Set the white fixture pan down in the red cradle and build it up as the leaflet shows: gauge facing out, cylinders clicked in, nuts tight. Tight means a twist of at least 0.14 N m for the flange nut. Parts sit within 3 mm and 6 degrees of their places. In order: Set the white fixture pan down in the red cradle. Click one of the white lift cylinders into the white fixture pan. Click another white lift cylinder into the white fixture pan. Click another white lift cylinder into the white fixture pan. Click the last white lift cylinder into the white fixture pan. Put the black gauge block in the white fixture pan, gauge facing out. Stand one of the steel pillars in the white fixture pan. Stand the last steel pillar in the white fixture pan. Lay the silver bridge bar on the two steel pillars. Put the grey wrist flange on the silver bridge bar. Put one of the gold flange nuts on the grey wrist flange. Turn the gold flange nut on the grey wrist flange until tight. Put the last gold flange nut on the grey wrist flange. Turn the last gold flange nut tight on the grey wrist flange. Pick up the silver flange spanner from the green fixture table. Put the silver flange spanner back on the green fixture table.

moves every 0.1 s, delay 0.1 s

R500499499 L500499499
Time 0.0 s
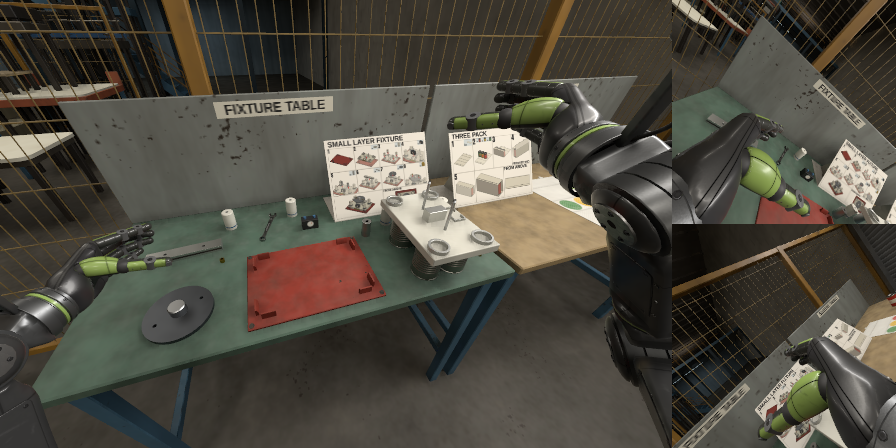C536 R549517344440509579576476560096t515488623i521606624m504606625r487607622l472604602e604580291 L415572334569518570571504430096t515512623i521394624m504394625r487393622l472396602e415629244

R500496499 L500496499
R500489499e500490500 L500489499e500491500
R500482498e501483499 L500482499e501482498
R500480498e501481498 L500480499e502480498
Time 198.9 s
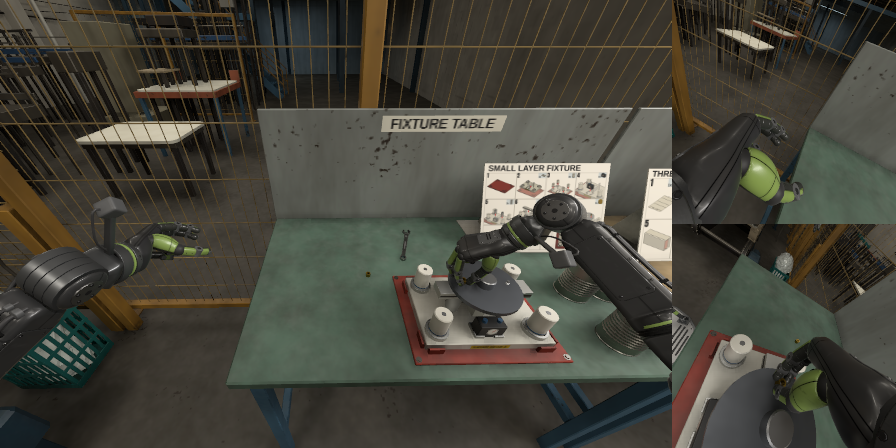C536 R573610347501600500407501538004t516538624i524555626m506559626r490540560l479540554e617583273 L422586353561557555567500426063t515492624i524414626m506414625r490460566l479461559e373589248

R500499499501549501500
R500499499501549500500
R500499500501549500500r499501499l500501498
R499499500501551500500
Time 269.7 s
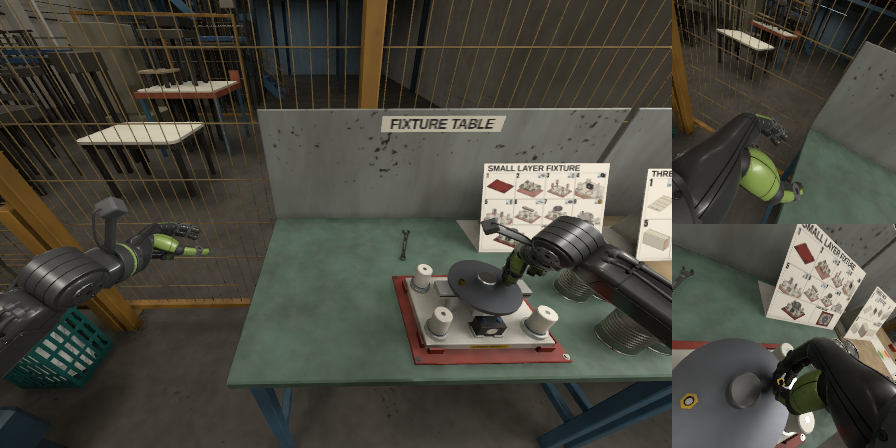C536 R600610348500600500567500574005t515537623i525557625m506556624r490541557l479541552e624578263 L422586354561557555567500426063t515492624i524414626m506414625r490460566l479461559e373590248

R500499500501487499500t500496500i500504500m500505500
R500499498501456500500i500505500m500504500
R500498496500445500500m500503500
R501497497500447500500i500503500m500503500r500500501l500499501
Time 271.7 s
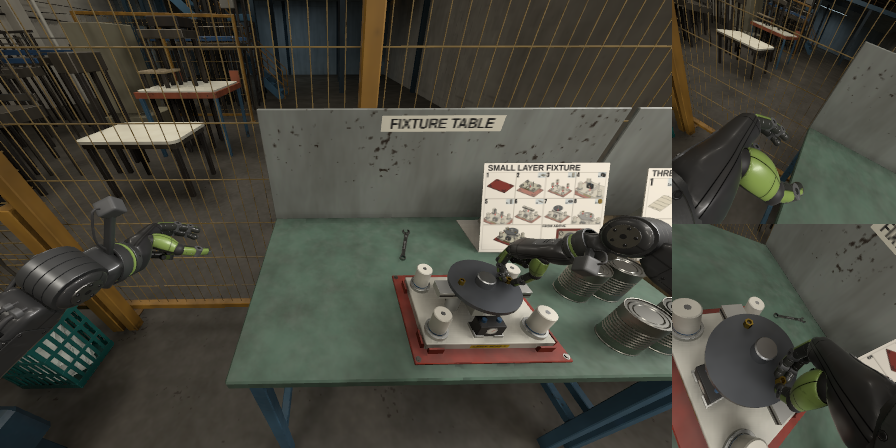C536 R601610347500600499454501589005t515540623i524560624m506560625r491540562l479540556e628572255 L422586354561557555567500426063t515492624i524414626m506414625r490460566l479461559e373589248

R498497501501542500500r499500497l500500498e500502498
R498497501501542500500e495516507
R499498501501546500500m500496498r500501497l500500498
R499498502501551500500
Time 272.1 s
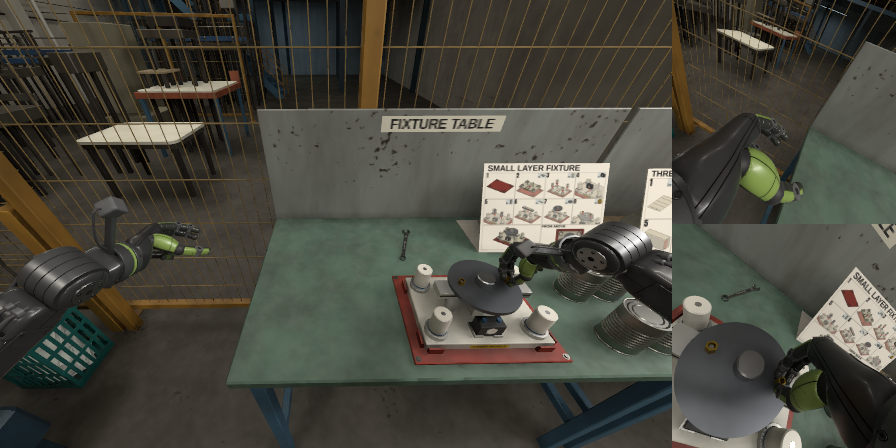C536 R600611347500600500516501599004t515540623i524559624m505559624r490540559l479540553e628572253 L422586354561557555567500426063t515492624i524414626m506414625r490460566l479461559e373590249

R499497502501539500500t502513495r500501498l500501498
R500497502501517499500
R501497501
Rt503514495r499502499l500501499
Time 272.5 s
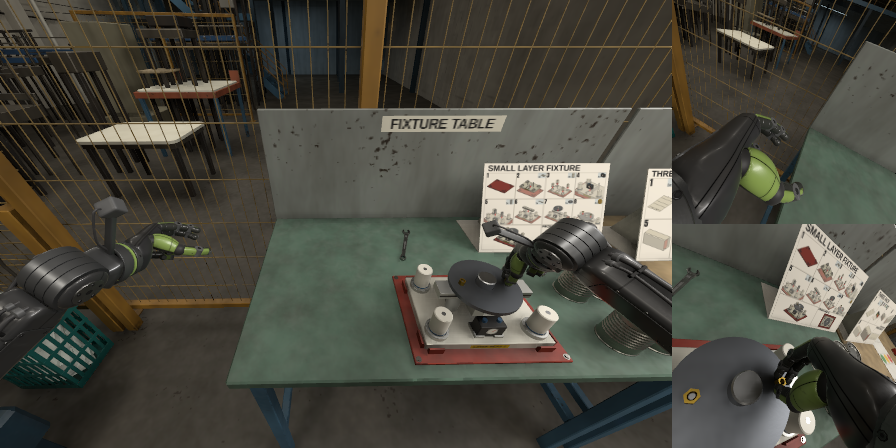C536 R600610347500600501557500582004t515539623i524558624m505558624r490541557l478541551e624580262 L422586354561557555567500426063t515492624i524414626m506414625r490460566l479461559e373590248

R501497501500501500500t503513495i499496499r500501500
R501498501500517500500t501506498i499498499m500498499
R501498502500537500500t500499500i500501500m500501500r500499500l500499501
R501497501500518500500t499497500i500502500m500503500r500499500
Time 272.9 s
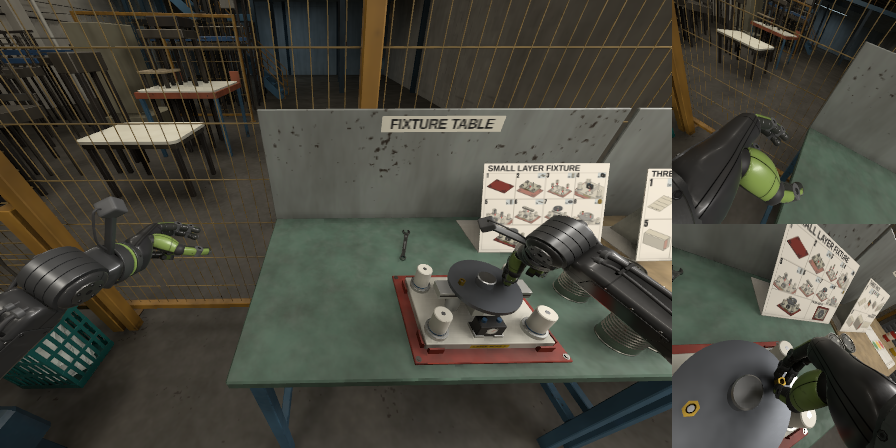C536 R600610348499600501571500571005t515539624i524559624m505558624r490542556l478542551e622582265 L422586354561557555567500426063t515492624i524414626m506414625r490460566l479461559e373590249

R501498500500477499500t500497499i500505500m500505500
R501499498500452499500t500498499i500502500
R502498496500445499500i500499500m500501500
R502498497500448500500i500498500m500499500
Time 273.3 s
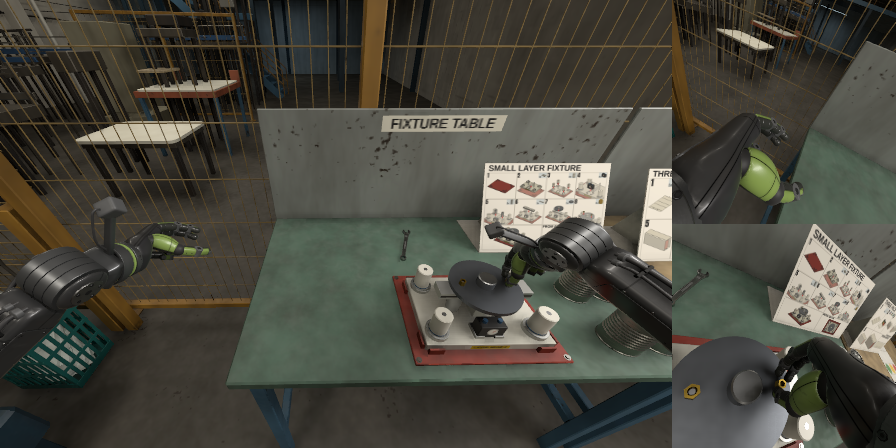C536 R600610347500600500542500591013t515534623i524562624m505563624r490541556l478541552e624580260 L422586353561557555567500426063t515492624i524414626m506414625r490460566l479461559e373589248

R501499499500453500500t500497501i500500501m500500501r500499502l501500502
R501499500501455500500t500501501i500503501m501499501r500499510l501498508
R501498499501455500500m501498501
R502498499500455500500t500503501m501497501
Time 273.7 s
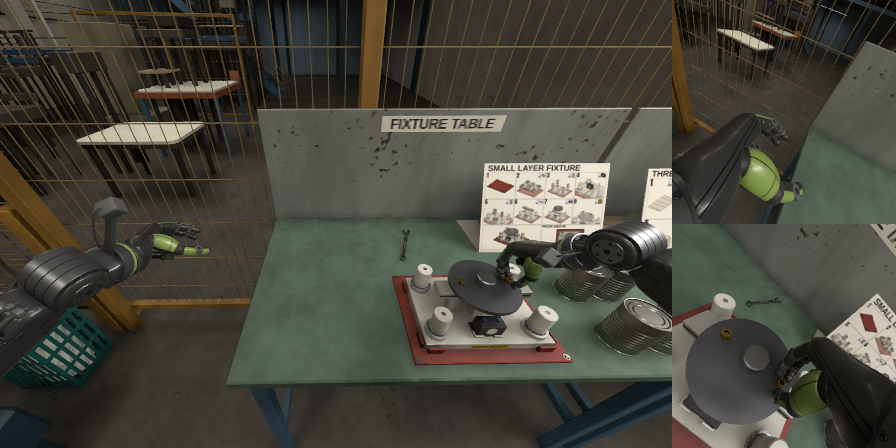C536 R600610347501600500473500596014t515534624i524563625m506562625r490540563l479539557e629573252 L422586354561557555567500426063t515492624i524414626m506414625r490460566l479461559e373590248

R502499499500453501500t500503500i500501500m500499500
R501499499500450500500t500504500m500501500
R500499499500447500500t500505500
R500499500500446500500m500501500
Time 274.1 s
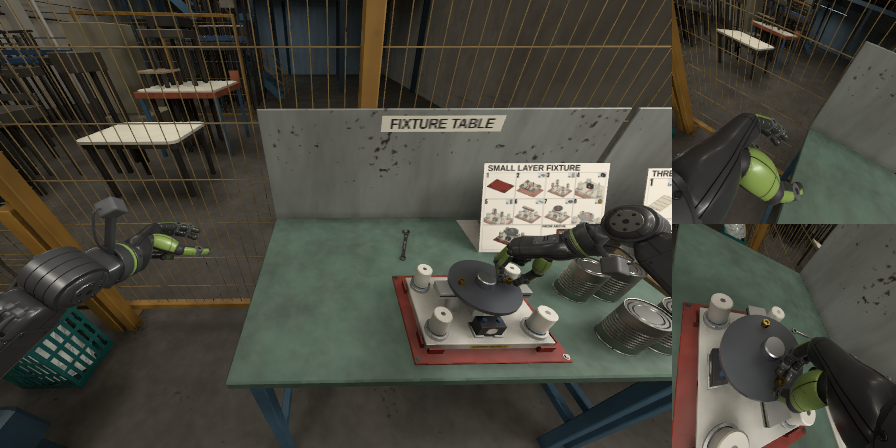C536 R601610347500600500415500553011t515537624i524564625m506562625r490540566l479539560e624578262 L422586354561557555567500426063t515492624i524414626m506414625r490460566l479461559e373589248

R499499499500474500500t500501500
R499499498500519499500t501505498i499497500m500496499r500500499l500501499e511497481
R500499497500546499500t501513495i499494499m500493498r500500497l501500498
R499498497500552500500t502517493i499493498m500492497l501500497
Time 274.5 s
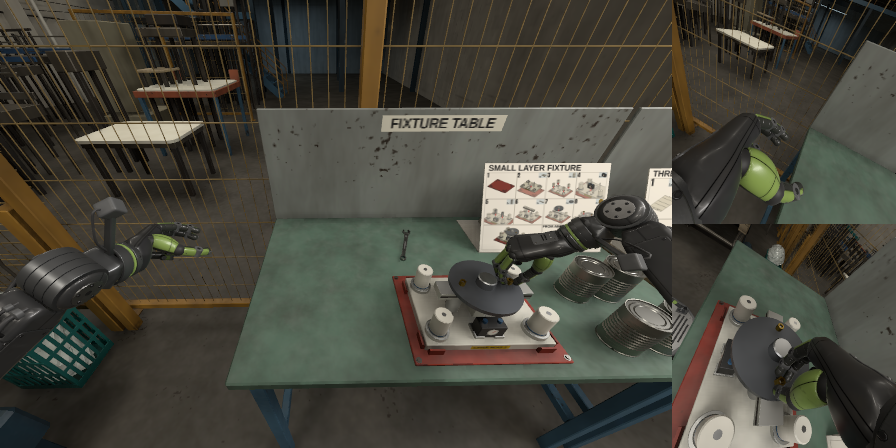C537 R601610347500600500410500544008t515539624i524563625m506561625r490540566l479539559e621578269 L422586353561557555567500426063t515492624i524414626m506414625r490460566l479461559e373590247

R498498498501551500500i499494498r500500497l501500497
R497498499501548500500i499493498m499492497r500500497
R496498500501546500500r500500497l500500498
R497498501501545500500r500500497l500500498e500505496
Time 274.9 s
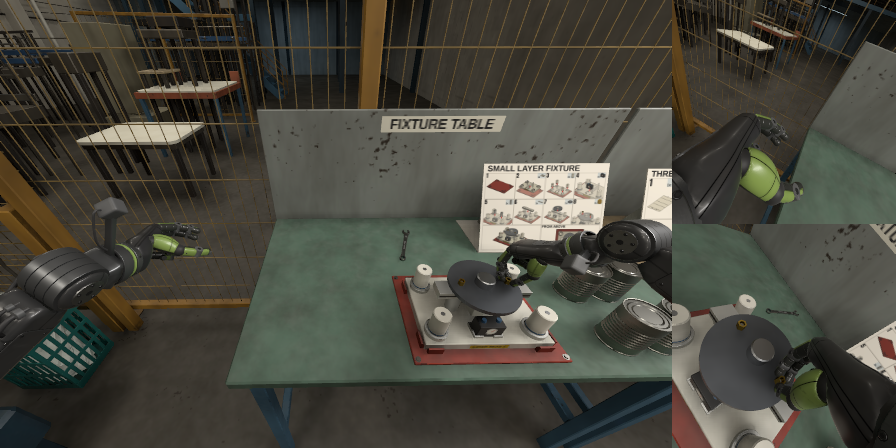C536 R601611347500600499463501593005t515541623i524562625m506559625r490540562l479539556e628573254 L422586354561557555567500426063t515492624i524414626m506414625r490460566l479461559e373590248

R497498501501545500500m500495498r500500497l500501498e494520506
R498498501501548500500
R499498502501552500500r500500498l500500498
R499498503501555500500t501507498i499497499m500498499r500500499l500500499
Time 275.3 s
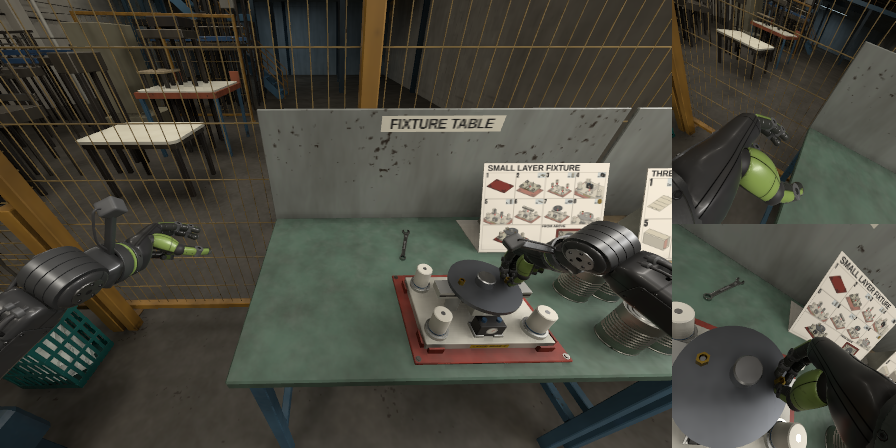C536 R600610347499600500533501594005t515540624i524561625m506558624r490540559l479540553e626578256 L422586354561557555567500426063t515492624i524414626m506414625r490460566l479461559e373590249

R499498503501556499500t499500500i500501500m500501500r500500501l500500501
R500497502500527499500t500498500i500503500m500503500
R501498500500482499500t501497499i500505500m500505500
R502499498500454499500t502493499m500505500r500500502l500500502
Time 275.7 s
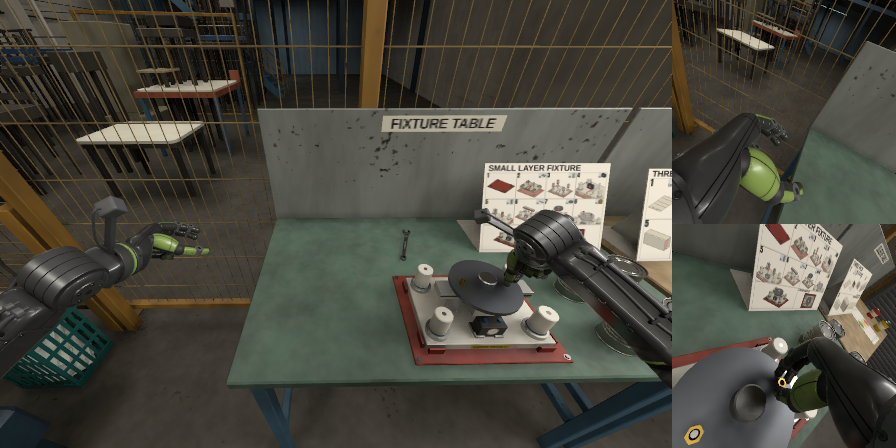C537 R600610348499600500574500567011t513536624i524563625m505561625r491540559l479540554e618587269 L422586354561557555567500426063t515492624i524414626m506414625r490460566l479461559e373589248

R502498496500446499500t502493500i500500501m500505501l501499503
R501498497500447500500i500499501m501502501r500500502
R501498499501451500500i500499500r500500502l500499503e513476478
R501498500501455500500t500505500i500494500m501495500r499500505l500500503
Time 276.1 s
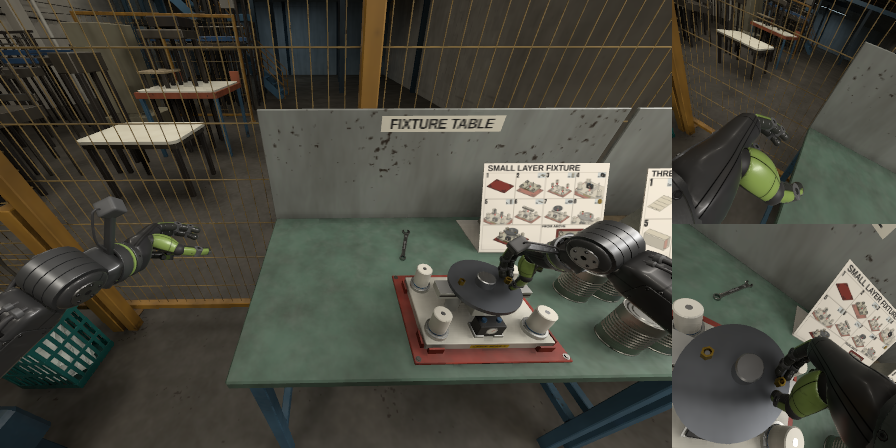C536 R600610347500600499506501600021t515529624i524565626m506565625r491540562l479539557e627578255 L422586354561557555567500426063t515492624i524414626m506414625r490460566l479461559e373589249

R502498500501456500500t500505500m500495500
R502498499501456500500i500495500m500495500
R502498499500455500500t500504501i500494500m500494500
R501499499500451500500t500503500i500499499m500499499
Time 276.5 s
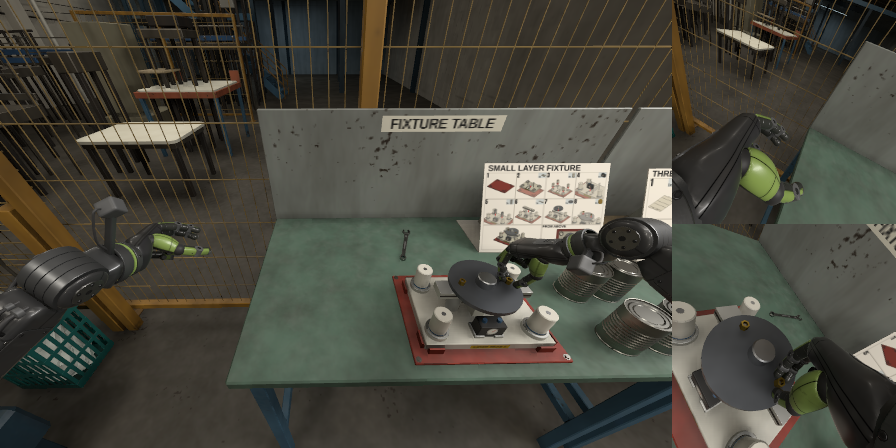C536 R601610347501600500443500582012t515534624i524560626m506561626r490540566l479539559e627575255 L422586354561557555567500426063t515492624i524414626m506414625r490460566l479461559e373589248

R501500499500448500500t500505500m500500499
R501500499500446500500t500506500
R500498498
R499498498500514499500t500504498i499496499m500496499r500501499
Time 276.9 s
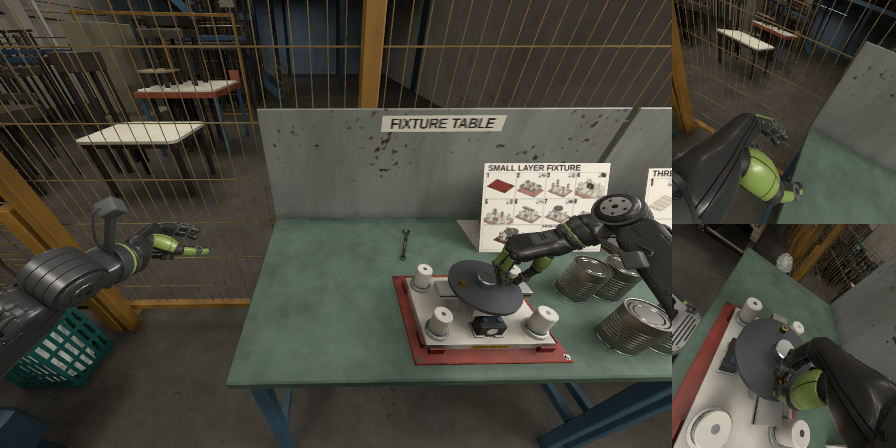C537 R601610347499600501402499522009t515537625i524560625m507561625r490540566l479539559e619579272 L422586353561557555567500426063t515492624i524414626m506414625r490460566l479461559e373589248

R500499497500544499500t501511495i499494498m499493497r500500497l500500498
R500499497500552500500t502512494i498493498l501500497
R499498498501552500500t502514495i498492498m499493497r500500497
R498498500501548500500t502514495i498492498m500491497r500500497l501501497
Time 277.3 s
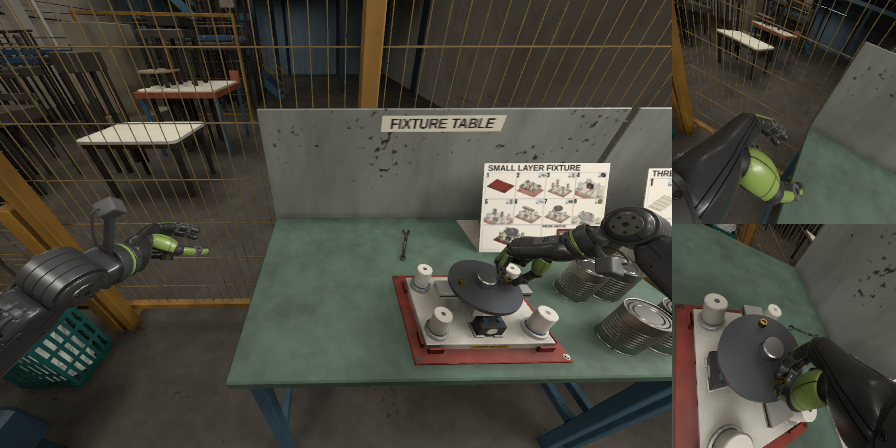C536 R601610347500600499432501573005t515540623i524559625m506560625r490540564l479539557e624579261 L422586353561557555567500426063t515492624i524414626m506414625r490460566l479461559e373589248

R498498500501545501500r500500497
R498498500501545500500i499492497r500500497l500500498e501503493
R499498500501548500500t501515494r500501497l500500498
R499498501501550501500
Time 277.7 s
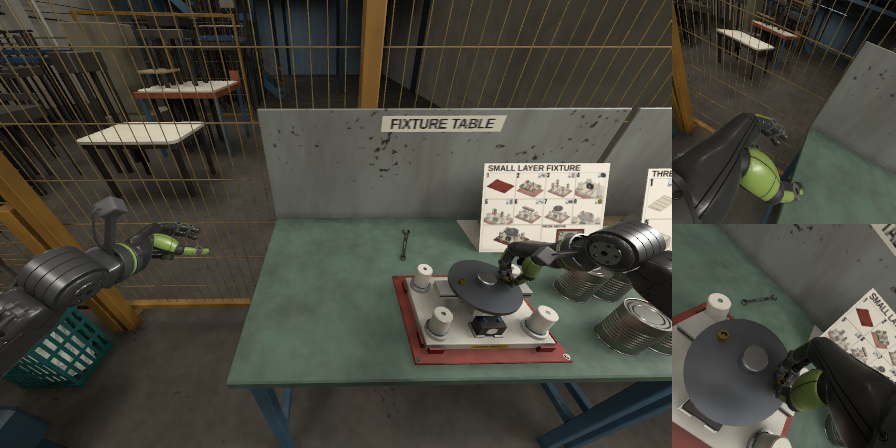C536 R600610347500600500495500600004t515539624i524557625m506558625r490540560l479540554e628576253 L422586354561557555567500426063t515492624i524414626m506414625r490460566l479461559e373589248

R499498501500553500500r500501498l500501498
R499498501500541500500
R500498501501519500500
Ri498494498m500494497r500501498l500501499
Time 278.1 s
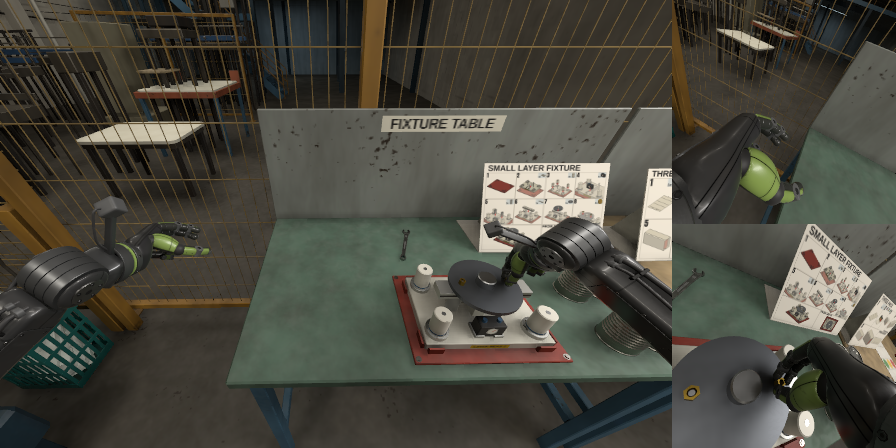C536 R600610347500600501556500583004t515538624i524556625m506558625r490541558l478541552e623584261 L422586354561557555567500426063t515492624i524414626m506414625r490460566l479461559e373589248

hold
Ri498495498r500501499
R501498500499515500500t501508498i499497499m500497499
R500498501499537500500t500499500i501500500m500501500r500499501l500499501
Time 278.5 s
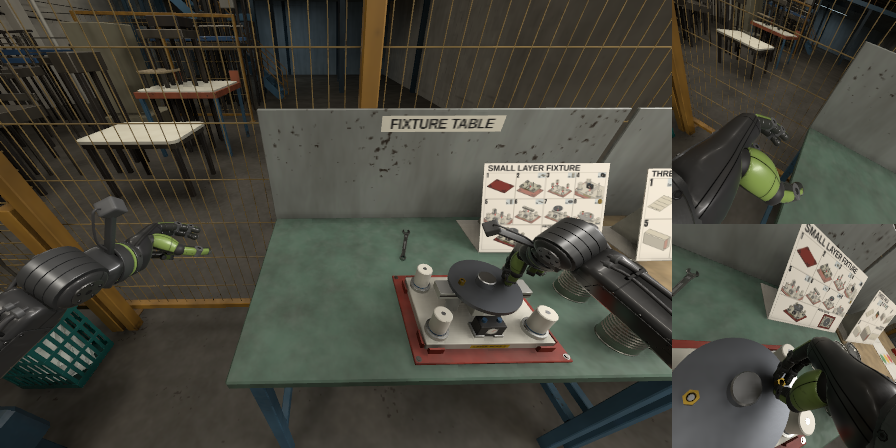C536 R600610348500600501559499581004t515538624i524557625m506557625r490542556l478541551e622584262 L422586354561557555567500426063t515492624i524414626m506414625r490460566l479461559e373589249

R500498501500522500500t500497500i500502500m500502500
R500499499500481500500t500496500i500504500m500505500
R501499497499453500500t501494500i500506500m500506500r500500502l500500502
R502499496499445499500t500493500i500505500m500506500r500500504l501499504
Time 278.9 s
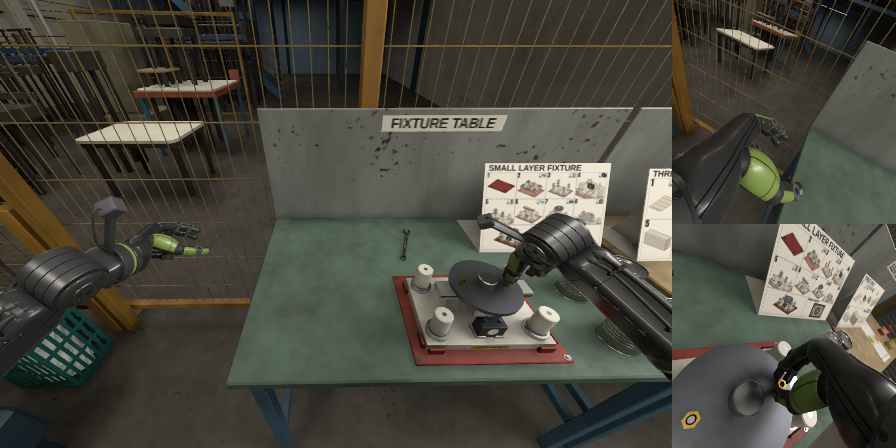C537 R600610347500600500562500579012t515534624i524560625m506561625r490541557l478541552e620586265 L422586353561557555567500426063t515492624i524414626m506414625r490460566l479461559e373589248

R501498497500446500500t500496500m500503500r500499504l501499503
R501498499501451501500m501500500r500500505e513477479
R501499500501454501500t500506500i500497501m501495500r500500505l500499504
R501499499500454500500
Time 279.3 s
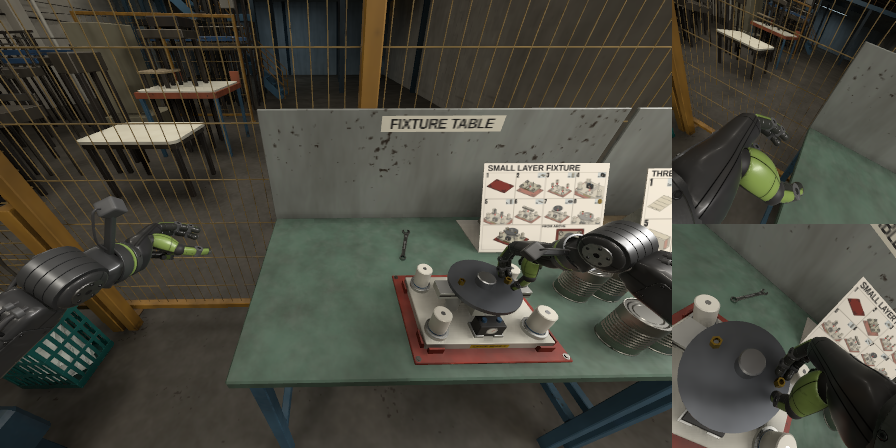C536 R600610347500600500489500599021t515529624i524564625m506565625r490540563l479539556e627576253 L422586354561557555567500426063t515492624i524414626m506414625r490460566l479461559e373589248

R501498499500455500500t500506500i500495500m500495500
R501498499500454501500t500505500i500493500
R501499499500450501500t500505500i500494500m499500500
R501500499500447500500t500505500i499499500m500501500
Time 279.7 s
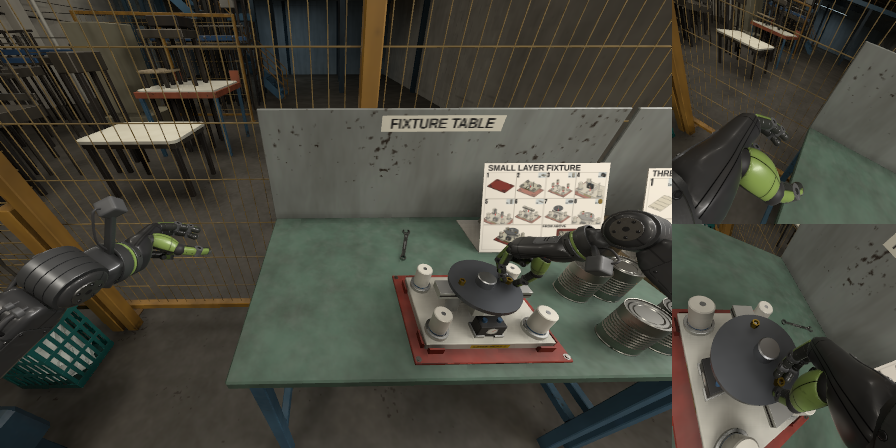C536 R601610347500600500428500569009t515536625i525559626m507561626r490540566l478539559e625578259 L422586354561557555567500426063t515492624i524414626m506414625r490460566l479461559e373589248

R501499499501446499500t500503499i498495498m500497499
R500498499501474500500t501508496i498493497m500493497r500500498l501501499
R499499499500519500500t501514494i498490496m500489495r500500497l501501497
R500498498500546499500t501517493m500491496
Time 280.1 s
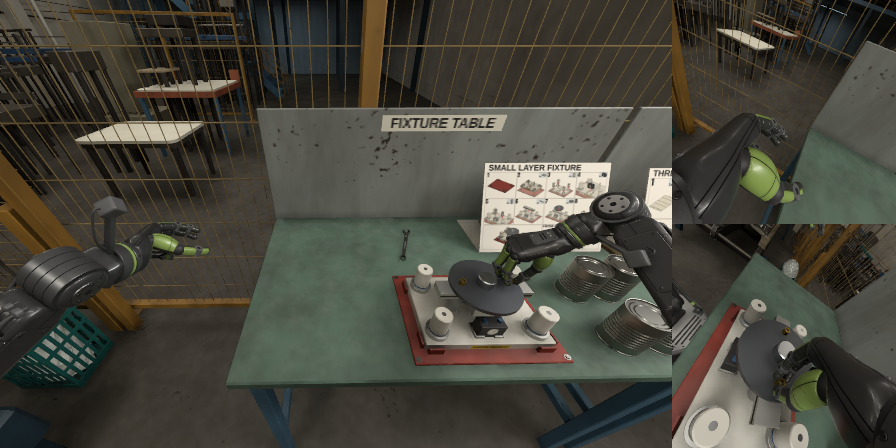C537 R601610347499600500404499526005t515538624i524556625m506559625r490540565l479539559e618580273 L422586353561557555567500426063t515492624i524414626m506414625r490460566l479461559e373589247

R500498497500553499500t501514495i499492498m500494498r500500497l501500497
R500498498500551500500t502515494i498492497m499492496r500500497
R499498499501548501500m499491496l500500498
R498498500501545500500t502514495m499490496r500500497l500500498
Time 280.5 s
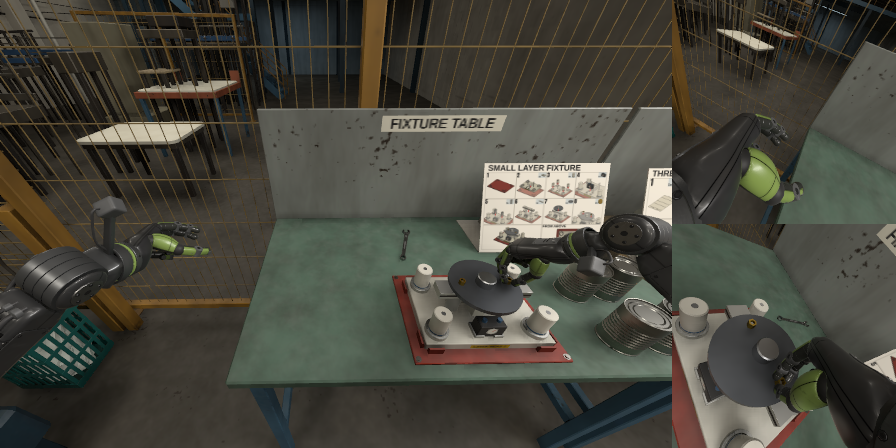C536 R600610347500600499448501585004t515539623i524556625m506560625r490540561l479539555e626578257 L422586354561557555567500426063t515492624i524414626m506414625r490460566l479461559e373589248

R498498500501546500500l500500498e498510495
R499498501501549500500
R500498501500553501500m500492497r499501498l500501498
R500498501500554500500t502513495i499493498m500494497
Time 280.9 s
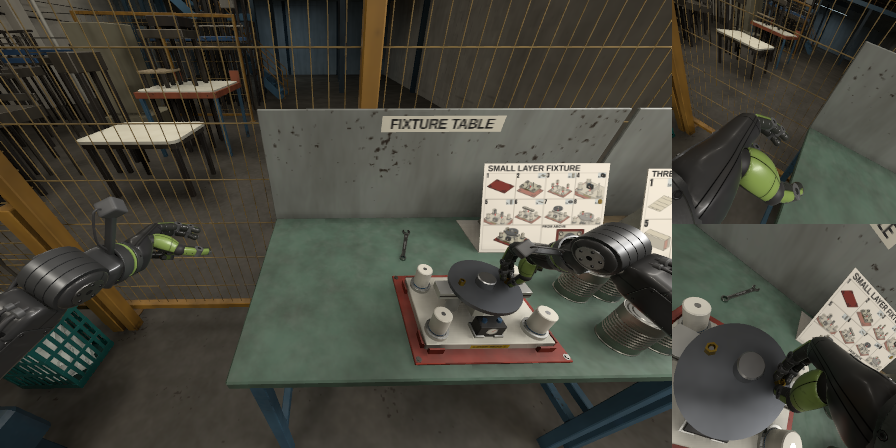C536 R600611347500600500517500598004t515538624i524555625m505558625r491540559l479540553e626580254 L422586354561557555567500426063t515492624i524414626m506414625r490460566l479461559e373590248

R500498501500555500500t500506498i499497499m500498499r500500499l501500500
R500498501500552500500t499500500i500501500m500501500r501499501l500499501
R501498500500518499500t500498500i500503500m500504500
R501498498500474499500t500497500i500506500m500505500r500500501e517487479
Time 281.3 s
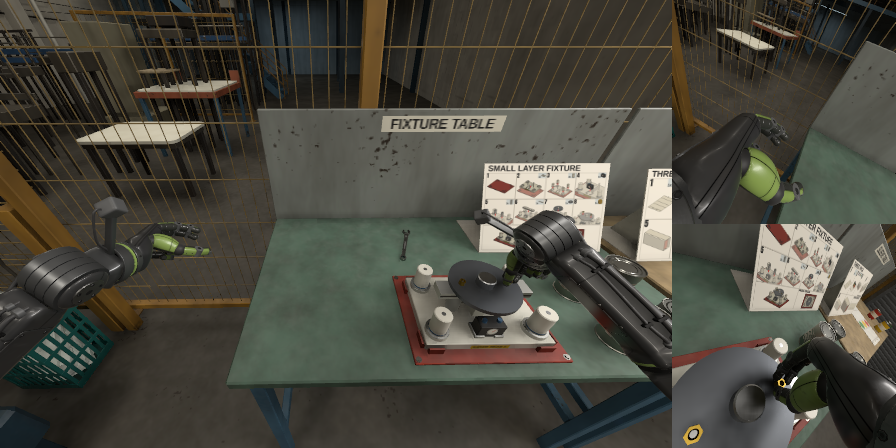C536 R600610348499600501579500561007t514536624i524556625m505559625r491540558l479540553e616590269 L422586354561557555567500426063t515492624i524414626m506414625r490460566l479461559e373589248

R501499496499450500500t501494499i500508500m500507500r500500503l500500503
R502499496499445500500t501493499m501504500r499500504
R501499498500446500500t501495500i500504500m501501500r500499503
R500499499501451501500r500500502l500500502e512478481
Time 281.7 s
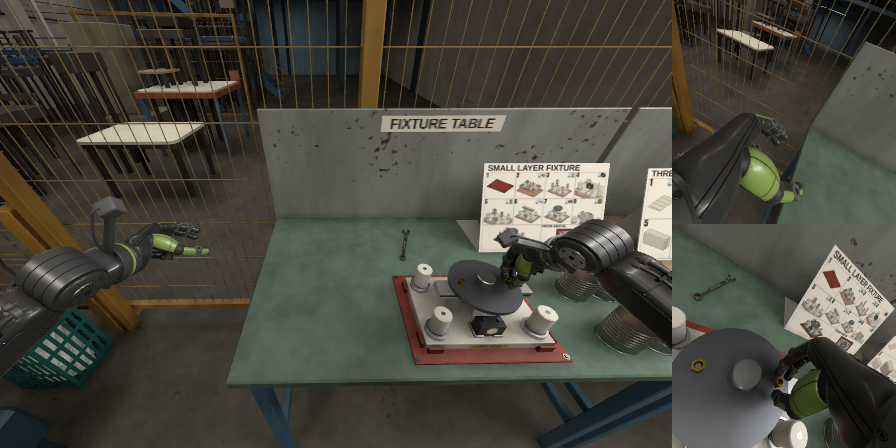C536 R600610347501600499521500598021t515529624i524564625m506566625r490540562l478539555e624582258 L422585354561557555567500426063t515492624i524414626m506414625r490460566l479461559e373589248

R500499500501453501500t500504500i500496500m500496500r500501504l501500504
R501498499500454500500t500505500
R501498499500453500500i500496500m500496500
R501499499500451501500t500503500i500495500m500496500l500500501
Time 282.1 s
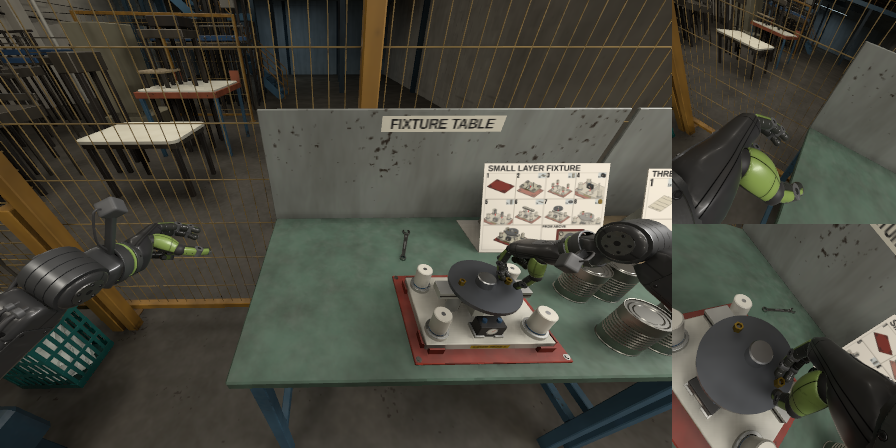C536 R601610347501600500453501588015t515532624i524561625m506562625r490540566l479539559e627577254 L422586354561557555567500426063t515492624i524414626m506414625r490460566l479461559e373590248

R501499499500449501500t500503500i500501500m500501500
R501499499500446500500i500501500
R500499499501450500500t500503501
R499498499500487500500t500503501
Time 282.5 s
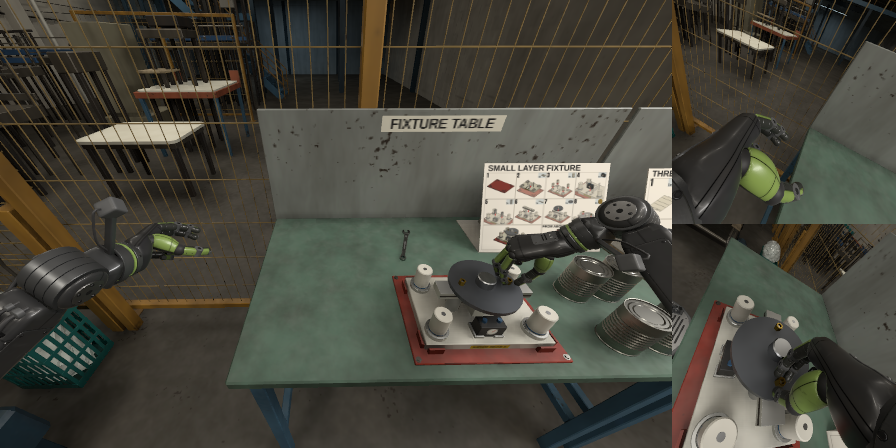C536 R601610347500600500404500530012t515535624i524561626m506563625r490541566l479539560e620581270 L422586354561557555567500426063t515492624i524414626m506414625r490460566l479461559e373589248

R500499498500530499500t500504500
R500499497500550499500t500503499i499498500m500499500
R499498497501552500500t500507497i499495499m500497499r500500499l500500499
R498498499501550500500t501512495i498492497m500494497r500500497l500500497
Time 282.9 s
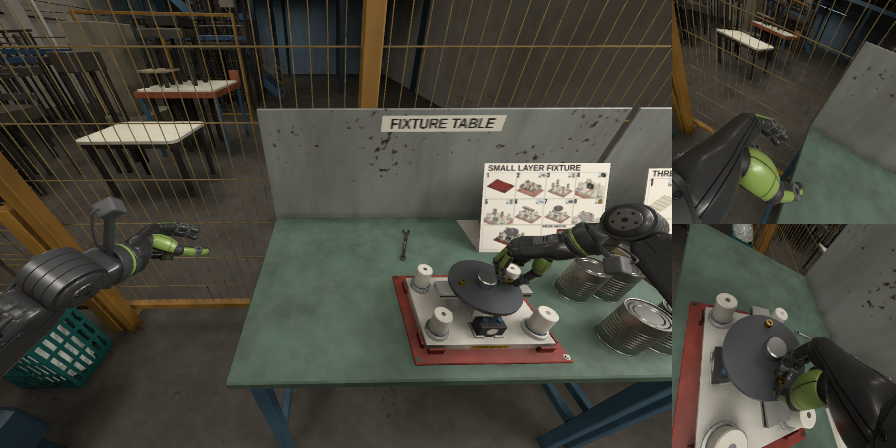C536 R601610347501600500424501565009t515538624i524561626m506563625r490541566l479539560e622581264 L422586353561557555567500426063t515492624i524414626m506414625r490460566l479461559e373589248

R498499501501548500500t501514494i498491496m500491496l501500497
R499498501501546500500t501512495i499493497r500500497
R499498501501546500500t501513495i499494498r500500497l501501498
R500498501501547500500l500500498
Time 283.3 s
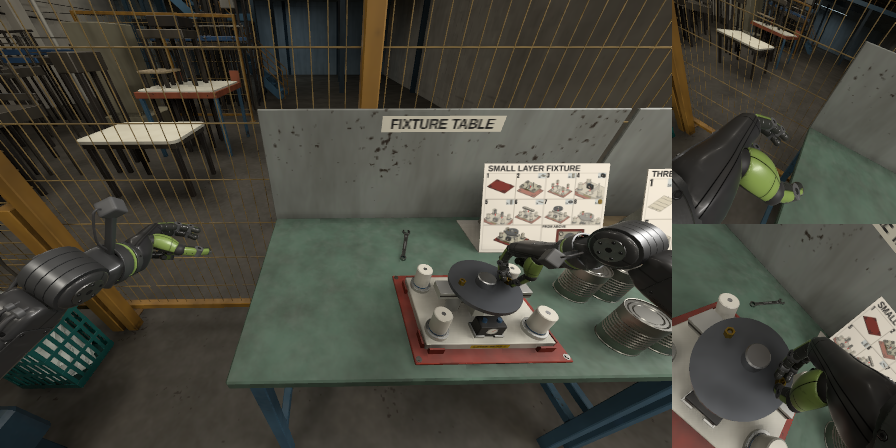C536 R600610347501600499486501599005t515540623i523558624m507561624r490540563l479539557e628576253 L422586354561557555567500426063t515492624i524414626m506414625r490460566l479461559e373590248

R500498501501550500500i499495499r500500497l500500498
R500498501501550500500r500500497l500500498
R501498501501532500500
R501498500501512500500r500501497l500501498
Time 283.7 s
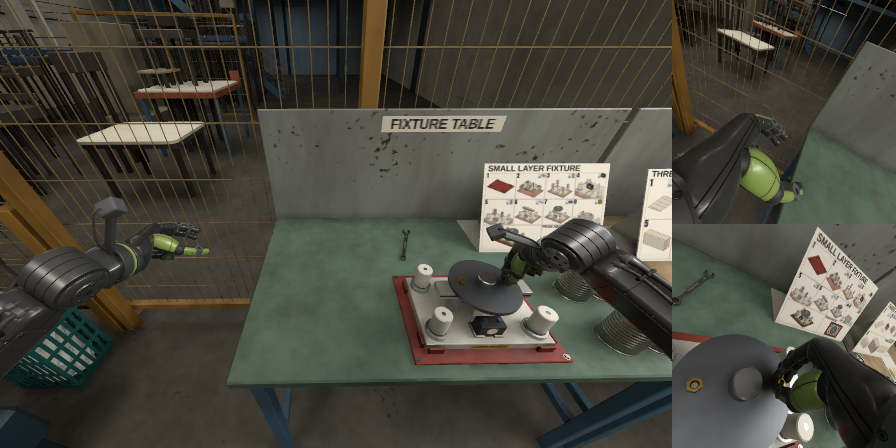C536 R600610348500600500553500585005t515539623i523557625m507561624r491540559l479540554e624583260 L422586354561557555567500426063t515492624i524414626m506414625r490460566l479461559e373590248

hold
hold
R502498500499523500500t501511496i500497499m499495498l500500499
R501498500499539500500t500504499i500499500m500498500l501500500
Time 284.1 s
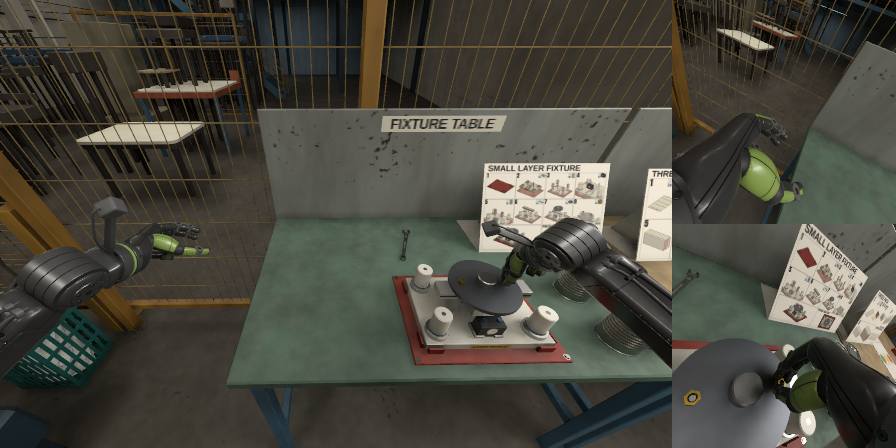C536 R600610348500600501560499580005t516538624i523557625m507560624r491541557l479541552e622584262 L422586354561557555567500426063t515492624i524414626m506414625r490460566l479461559e373589248

R501499500499509500500t499499500i500501500m500502500r500500501l500500501
R501499499499468499500t500497500i500503500m501504500l500500501
R502499496499448499500t500496500i500506500m500505500
R502499495500444500500m500502500
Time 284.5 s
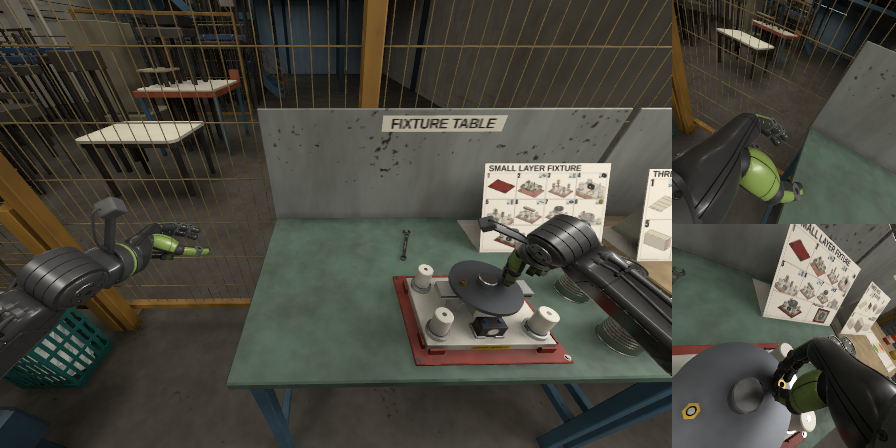C537 R600610347501600500555500583011t516535624i524559625m507563624r491541558l478541553e621585264 L422586353561557555567500426063t515492624i524414626m506414625r490460566l479461559e373589248

R502499497500448501500m500499500
R501499499500452501500i500501501m500500501r500499503l500499503e510481484
R500499500500453501500t500504500i500501500m500497501r499499508l500498507
R500499500501454500500i500501500m500496500
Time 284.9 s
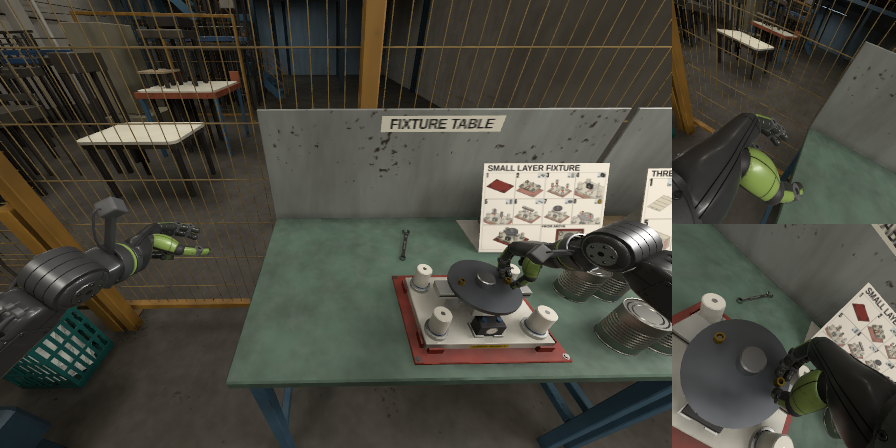C536 R600610347501600499483501599016t515533624i524563625m507564625r491540560l478540554e628576253 L422586354561557555567500426063t515492624i524414626m506414625r490460566l479461559e373589248

R501498499501454501500m500495500
R501499499500453501500t500499500m500495500
R501499499500449500500t500499500m499500500
R500499499500446500500t500506498i500497499m499498498r500500499l501500499
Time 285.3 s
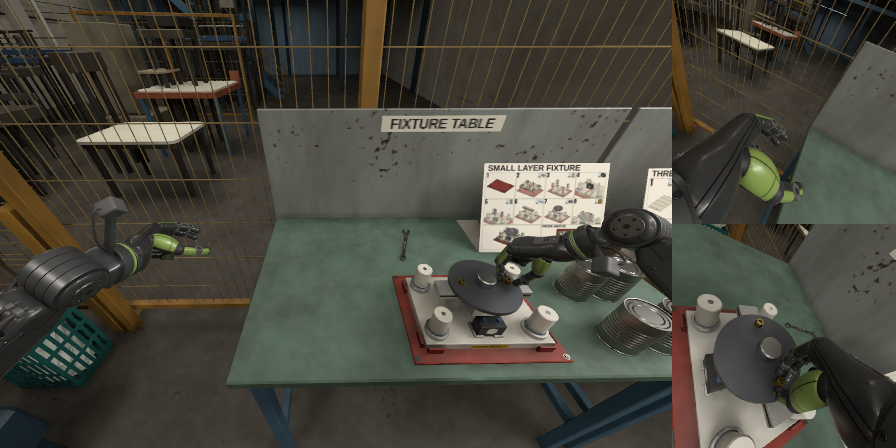C536 R601610347500600500422500563011t515536624i524564625m507559626r490540566l478539560e625579260 L422586354561557555567500426063t515492624i524414626m506414625r490460566l479461559e373589248

R499499499500453500500t501513496i499494499m500495497r500500497l501501497
R498498498500491499500t502516494i499492498m500493497
R499498497500533499500r500500497l501501497
R499498496500551499500r500500497l501500498
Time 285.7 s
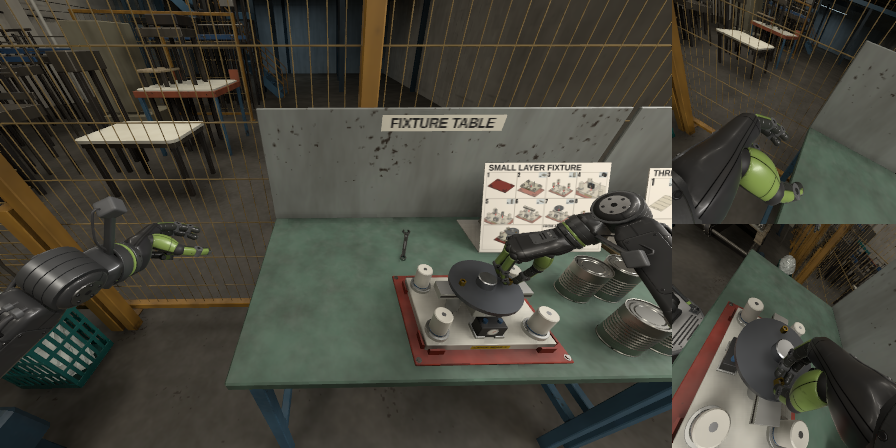C537 R601610347500600500405500533005t515539623i524560625m506558624r490540563l479540557e618580273 L422586353561557555567500426063t515492624i524414626m506414625r490460566l479461559e373589247

R499498497500553500500l500500498
R498498498501550500500m500494497r500501497l500500498
R497498499501546500500t501512496l500500498
R496498500501546500500e504498487
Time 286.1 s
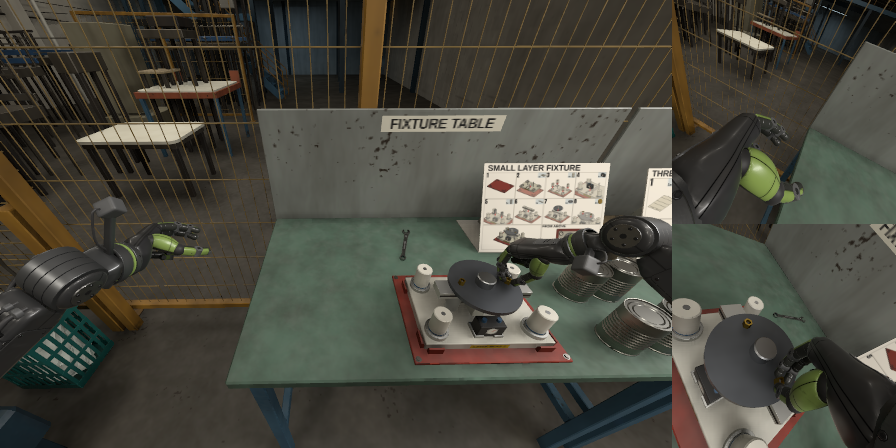C536 R601610347501600499454501589004t516540623i524561625m506558624r490541559l479540554e626578256 L422586354561557555567500426063t515492624i524414626m506414625r490460566l479461559e373589248

R497498500501548500500r500501497l500501498e495515500
R497498501501550500500
R498498501501553500500
R499498502501555500500t501509497i499496499m500496499
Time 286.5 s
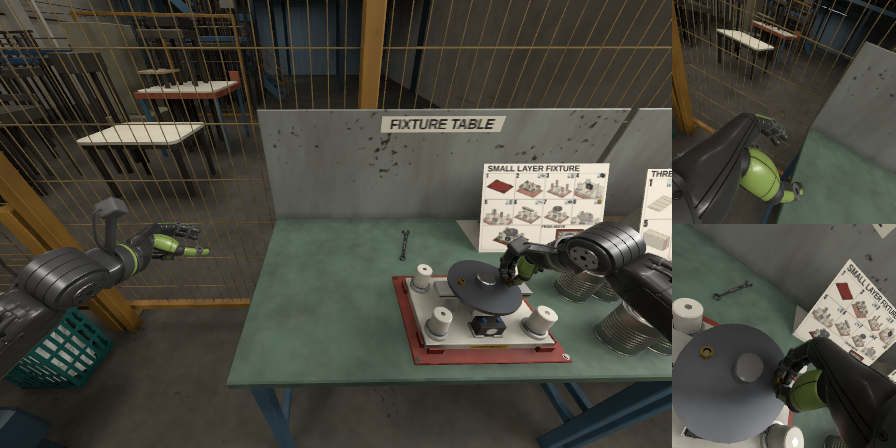C536 R600611347500600499525501597004t515540623i524560625m506558624r490542557l478541552e625581255 L422586354561557555567500426063t515492624i524414626m506414625r490460566l479461559e373590249

R499498502501555500500t500502499i500499500m500499500r500500501
R499498502501541499500t500499500i500502500m500502500l500500501e478513534
R500498501501501499500t500497500i500504500m500504500
R501499499500463499500t501497500i500505500m500505500
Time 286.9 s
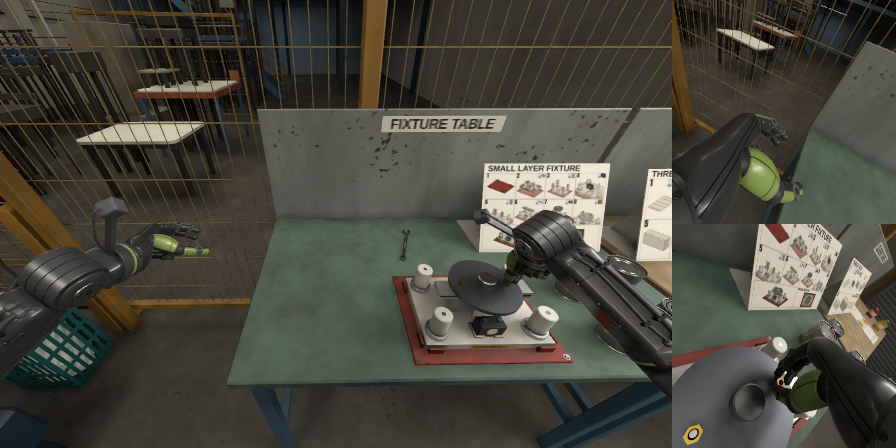C536 R600610348500600500578500563008t514537624i524561625m506559624r490542557l478541552e616589269 L422586354561557555567500426063t515492624i524414626m506414625r490460566l479461559e373589248

R502499497500447500500i500501500
R502498497500446500500i500499500m500501500
R501497498501449500500i500498500e516475475
R500498499501452500500t500501501i500499501m501499501r500499508l501498507
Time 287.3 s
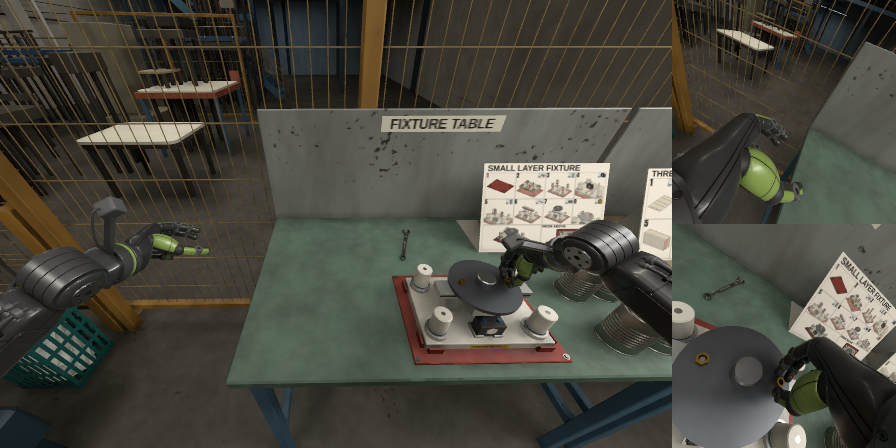C536 R600610347500600499514501599013t515535624i524563625m506563624r490542558l478541553e625581257 L422586354561557555567500426063t515492624i524414626m506414625r490460566l479461559e373589248

R501498499501454500500t500502501i500498501m501497501
R502498499501454501500t500503501i500497501
R502499499500453501500t500505500i500495500m500501500r500500502
R501499499500450500500t500505500i500494500
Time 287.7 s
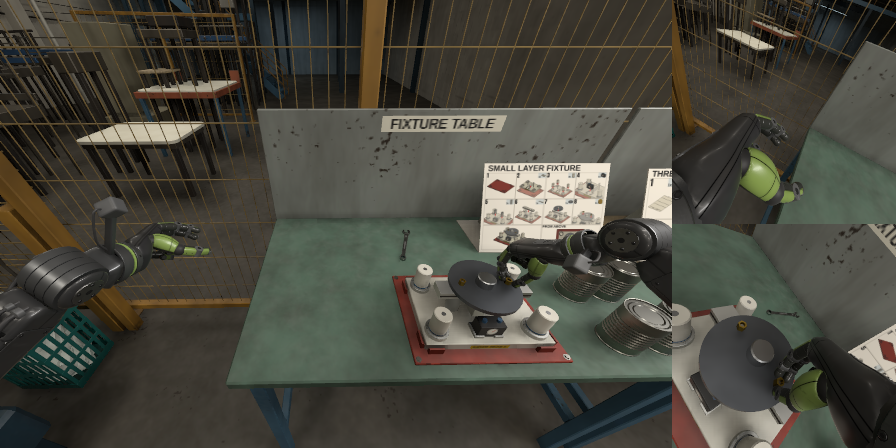C536 R601610347500600500447500585010t515537625i524561626m507561626r490541565l479539559e627578255 L422586354561557555567500426063t515492624i524414626m506414625r490460566l479461559e373589248

R500499499500447500500t500502499i499497499m500498499
R500499500500446500500t500508497i499494498m500494499r500500499l500500499
R500499500501463500500t501514494i498493497m499491497r500500497l501500497
R500499499500505499500t501517493i498492497m499491497
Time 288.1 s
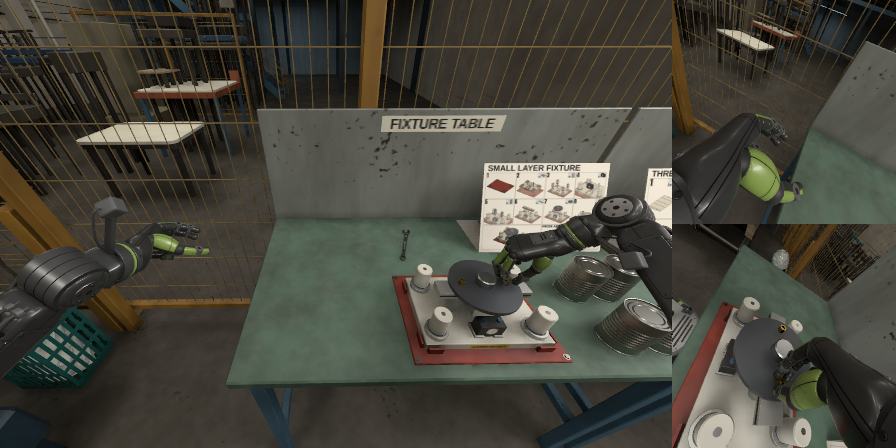C536 R601610347499600500403499524006t516538625i524558625m506560625r490540565l479539559e618581272 L422586354561557555567500426063t515492624i524414626m506414625r490460566l479461559e373589248

R499499497500540499500m500493497r500500497l501501497
R499498497501552499500t500517493r500500497l501500497
R499498498500552500500t500516494l500500498e520488458
R498498499500549500500r500500497l500500498
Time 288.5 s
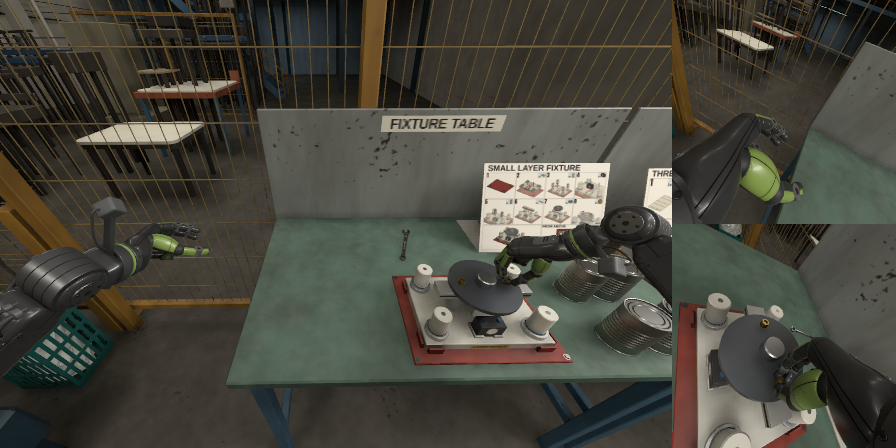C536 R601610347501600500429500571004t515540624i524558625m506560625r490540561l479539555e623581262 L422586353561557555567500426063t515492624i524414626m506414625r490460566l479461559e373589248

R498498500501548500500e509490479
R498498500501546500500i498492497r500501497l500501498
R499498501501545500500
R499498501501548500500
